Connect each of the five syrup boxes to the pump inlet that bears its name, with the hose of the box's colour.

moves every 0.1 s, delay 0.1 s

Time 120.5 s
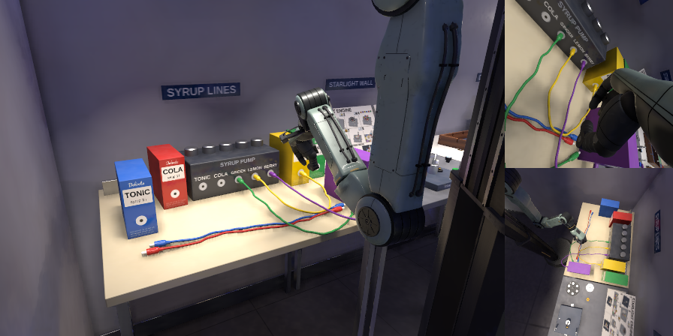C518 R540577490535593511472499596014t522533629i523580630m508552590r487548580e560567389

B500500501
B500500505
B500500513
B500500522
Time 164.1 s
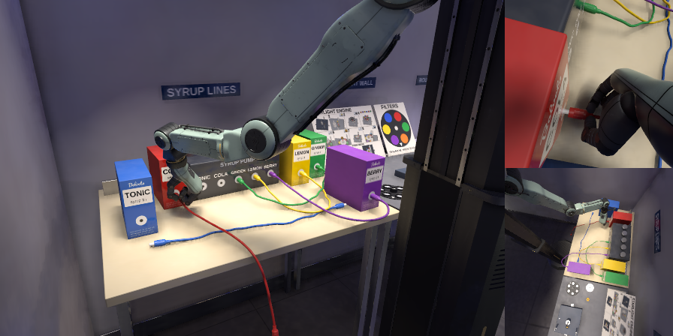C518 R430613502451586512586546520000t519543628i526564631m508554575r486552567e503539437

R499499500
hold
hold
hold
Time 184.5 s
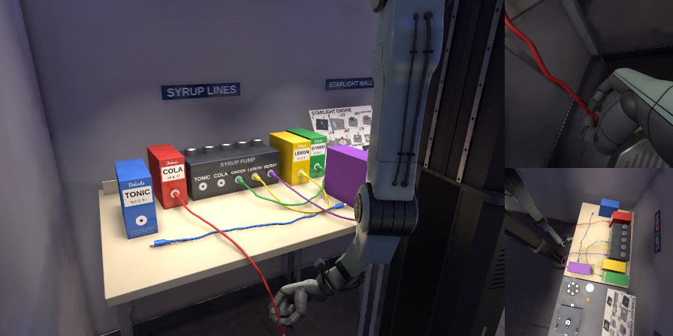C518 R511670423444552436446536576000t523543628i525565630m508553577r487550569e558563389

R492472486498507501500
R492468485498507501500
R493464486500505500500
R495461487501504500500
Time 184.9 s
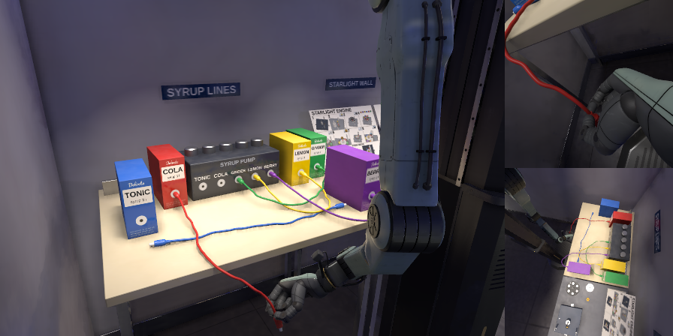C518 R507657417438551440454538580000t523543628i525565630m508554576r486552568e558559370

R496459489502503500500
R497457493506500499500
R499455497509497498500
R502456503511493497500
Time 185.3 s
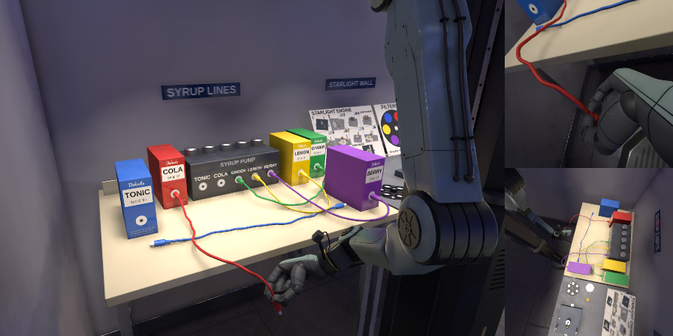C518 R506639413439557445456533584000t523543628i525565630m508554576r486552568e562551351

R506459509515489495500
R507463514517487494500
R506468516517486493500
R504472518516484493500
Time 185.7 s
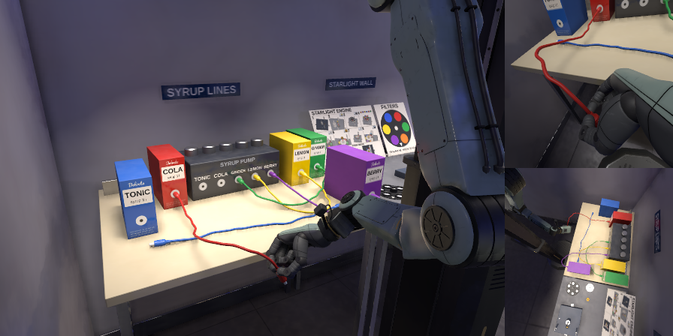C518 R509622417453574452444517581000t523544628i525565630m508554576r486552568e566546343

R503475519516484493500
R501477521516484493500
R499479521515483493500
R497481524515484493500
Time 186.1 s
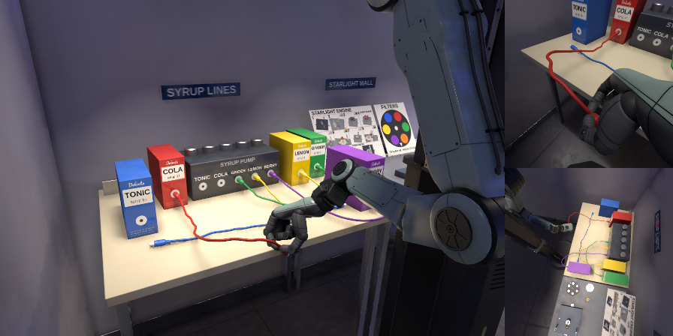C518 R512611427473589464427506568000t523544628i525565630m508554576r486552568e572548347

R495483526515484493500
R492486530514484492500
R490488534515484492500
R487492539515484491500
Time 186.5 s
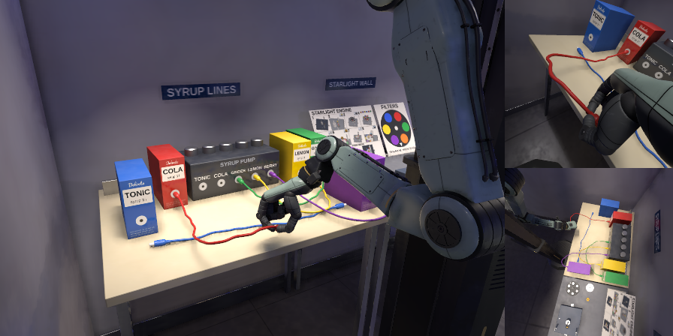C518 R510605440492598481413502548000t523544628i525565630m508554576r486552568e575554359

R484498544515485491500
R480502547514487491500
R476504548513489490500
R474505547512490490500
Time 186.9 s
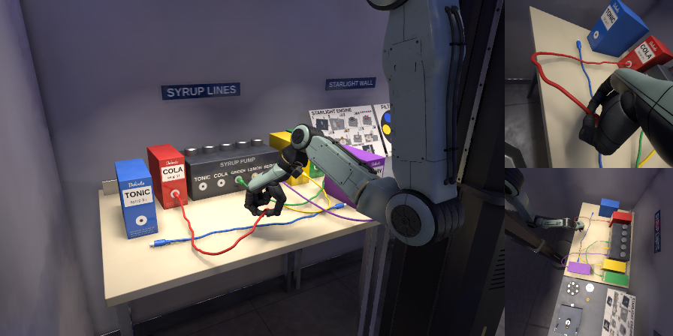C518 R503604461509600503405507529000t523544628i525565630m508554576r486552568e571561379

R473506546512490490500
R472507546511491490500
R472507545510492489500
R471506545509493488500
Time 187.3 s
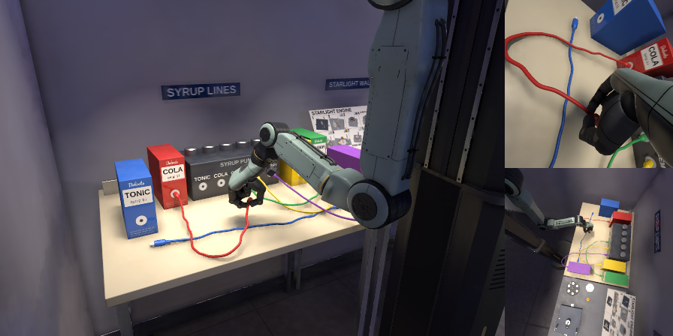C518 R489608485525594524404522516000t523544628i525565630m508554576r486552568e556564405

R469505545509493488500
R469504545509493487500
R469503544509492487500
R472503542508489488500
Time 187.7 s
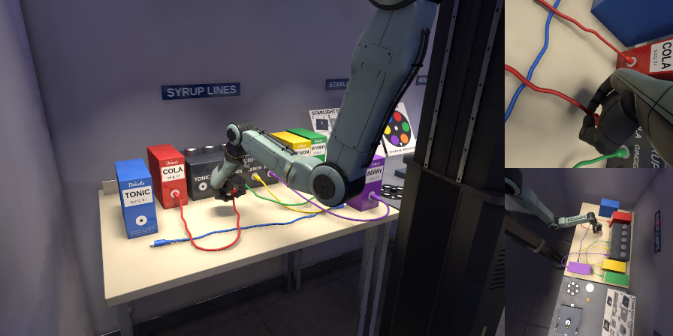C518 R478609504539584537408538510000t523544628i525565630m508554576r486552568e543561419

R476503539506487490500
R485504532504488494500
R494505523503491499500
R499505512502494501500
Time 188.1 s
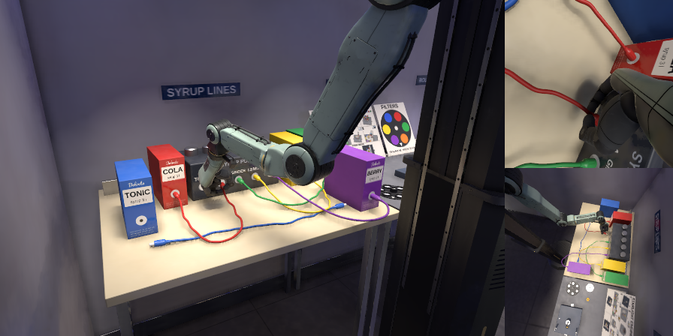C518 R469610521542575551413550498000t523544628i525565630m508554576r486552568e528554433

hold
R501501499
hold
hold
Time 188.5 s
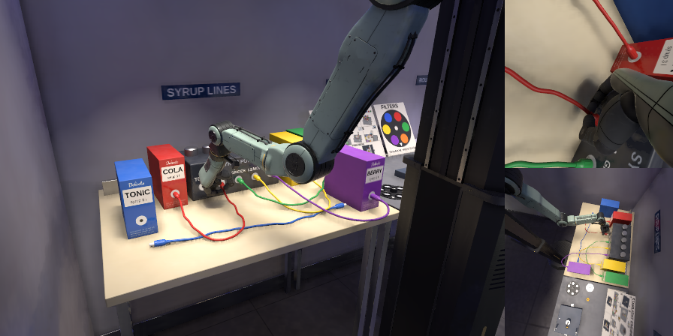C518 R469611523540575553413549495000t523544628i525565630m508554576r486552568e528553435

hold
R505501503497493498500
R509503507494486497500
R509503509493484497500
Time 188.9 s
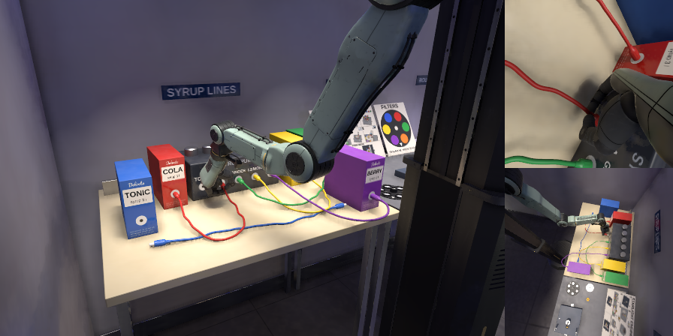C518 R470611524537576554415551487000t523544628i525565630m508554576r486552568e529553435

R508502509493486497500
R504500506496492498500
hold
hold
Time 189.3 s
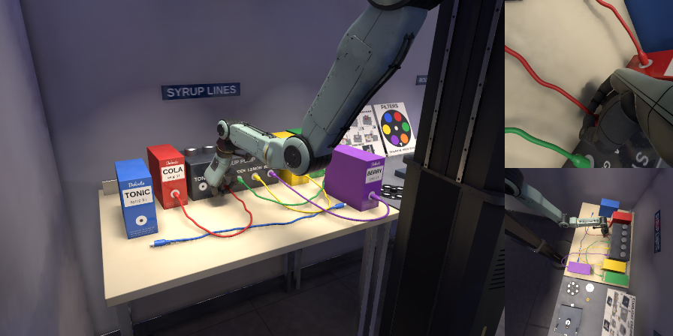C518 R472612527530579554420552469000t523544628i525565630m508554576r486552568e528551441

hold
hold
R499500504498498499500
R497500506496497498500
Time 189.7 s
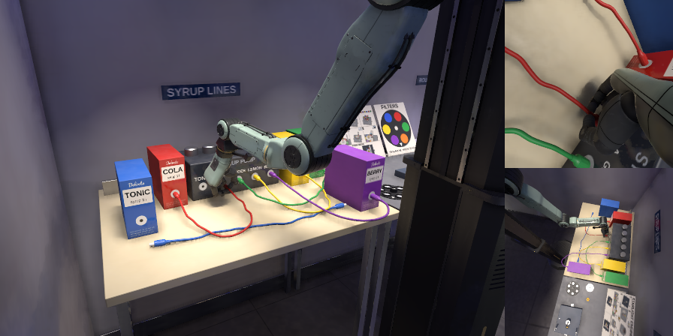C518 R472612527531579554421552469000t523544628i525565630m508554576r486552568e528551441

R497500505
R498500503
R498499503
R498499504
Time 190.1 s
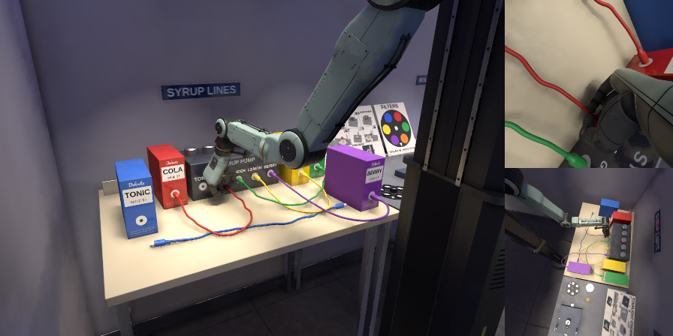C518 R471613529531580552422552465000t523544627i525565630m508554576r486552568e526548445

R498499504
hold
hold
R501499498
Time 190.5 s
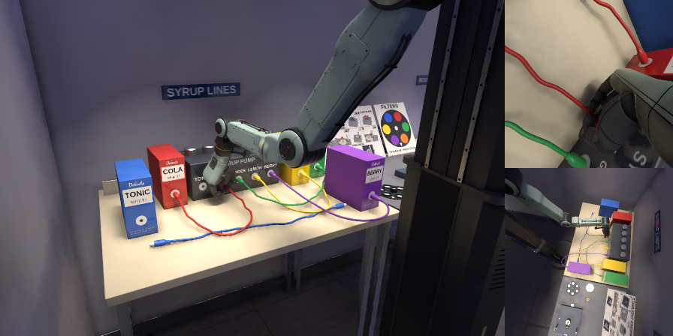C518 R471613529531580552422552465000t523544627i525565630m508554576r486552568e526547446

R504499493
R504500493
hold
hold
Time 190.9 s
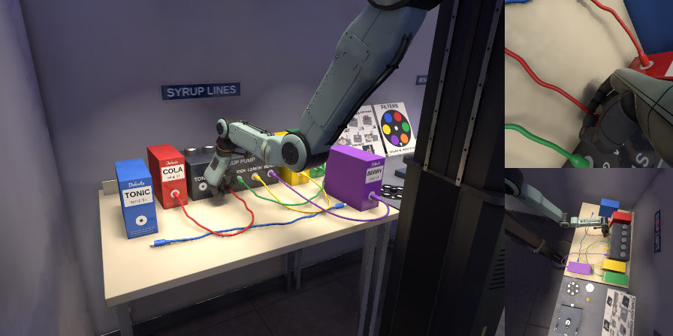C518 R472612527530580552422552466000t523544627i525565630m508554576r486552568e527549443

hold
hold
R500500500
R500500500499500499500
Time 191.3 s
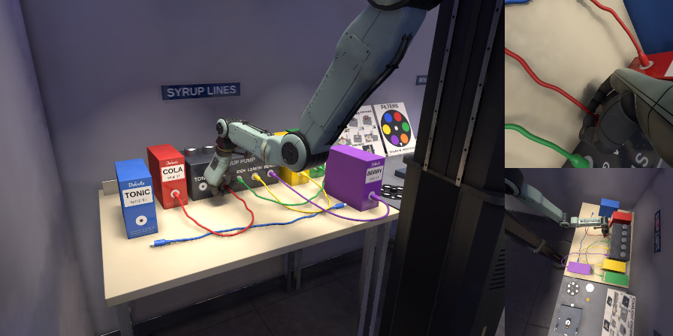C518 R472612527531580552422552466000t523544627i525565630m508554576r486552568e527549443

R499501500497500498500
R498501501496499498500
hold
hold
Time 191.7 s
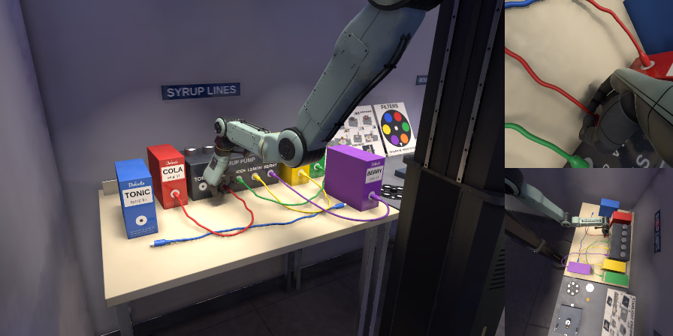C518 R472613527532581549424553463000t523544627i525565630m508554576r486552568e525547446

hold
hold
R499498502501501500500
R498496505501501501500
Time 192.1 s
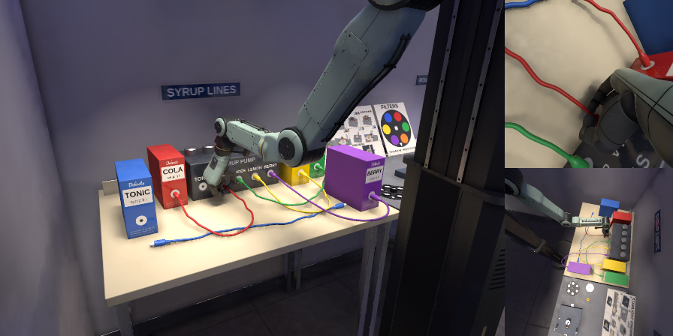C518 R472613527532581549424553463000t523544627i525565630m508554576r486552568e525547446

R498497505
R499499503
R499500502
R498500503
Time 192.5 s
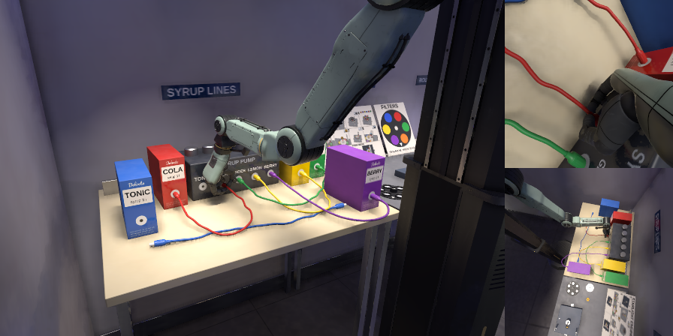C518 R471612529532581549423552464000t523544627i525565630m508554576r486552568e525546447

hold
R499499501501500500500
R499499501
hold
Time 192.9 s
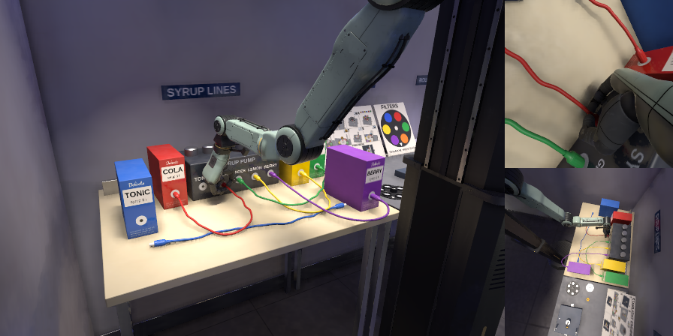C518 R471612529532581550423553464000t523544627i525565630m508554576r486552568e524546447

R499500501501500500500
R499501501506497503500
R499502501512494506500
R500501500514493506500
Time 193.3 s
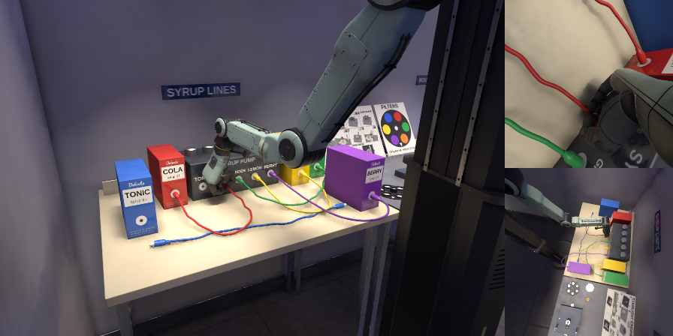C518 R470612530528578556422552465000t523544627i525565630m508554576r486552568e526548445

R499500500514494506500
R499500501509496504500
R500500501
hold
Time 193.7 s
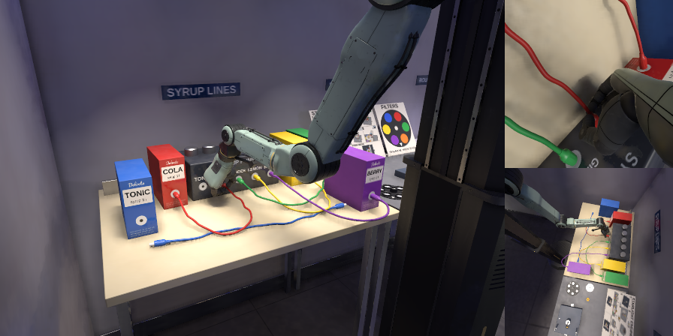C518 R470612531518570569421552468000t523544627i525565630m508554576r486552568e532554436

hold
hold
R499500501
R499500502
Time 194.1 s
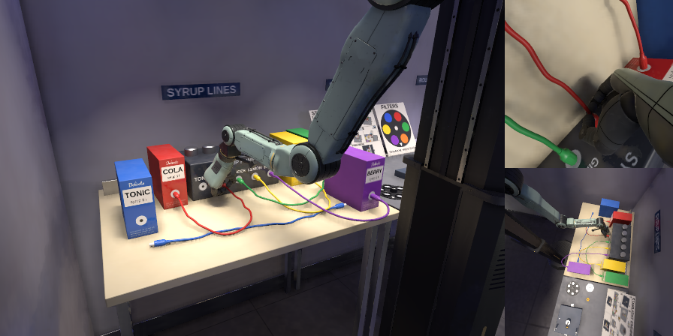C518 R470612531518570570421552468000t523544627i525565630m508554576r486552568e533554436

R498499503
R497498505
R496498506
R496497507
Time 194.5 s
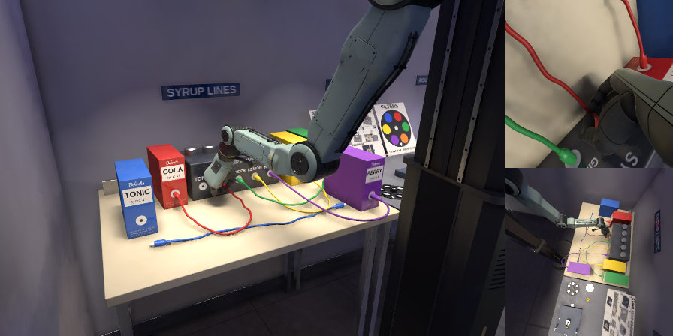C518 R469612531518570569421552467000t523544627i525565630m508554576r486552568e532554436

R495497509
R495498509
R496497507
R497496506
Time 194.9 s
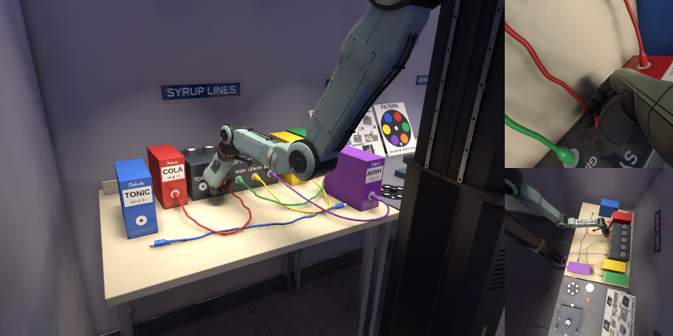C518 R469612532518570569421552467000t523544627i525565630m508554576r486552568e531553438

R498497504
R499499501
R500499499
R500500499
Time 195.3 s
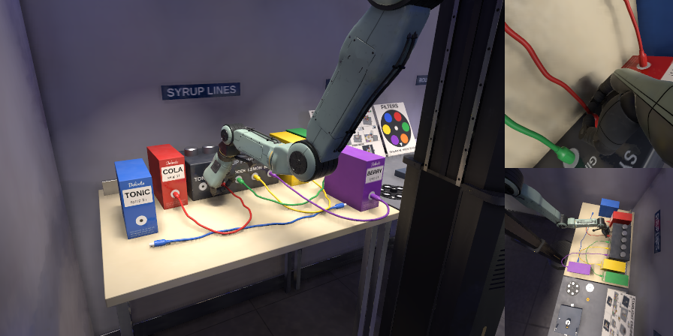C518 R469612532518570570421552468000t523544627i525565630m508554576r486552568e531553437

R500500499
Rt502516492i503484490r500500499
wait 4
R500500498
hold
Rt502517491i503483489
Rt502519490i503481488
hold
Rt502518490
Rt502512494i502489492m500499503r500499503
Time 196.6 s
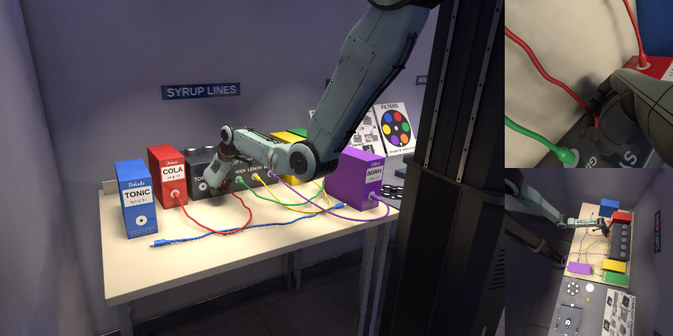C518 R469612532518570569421552468000t523544628i526565631m508554576r486552567e532553437

R500500499t500499500i499503498m500499507r501497508
Rt499491501i496513500m500499512r500499509
Rt499489502i493515500m500500511r501497508
Rt499490502i496512501r500499506
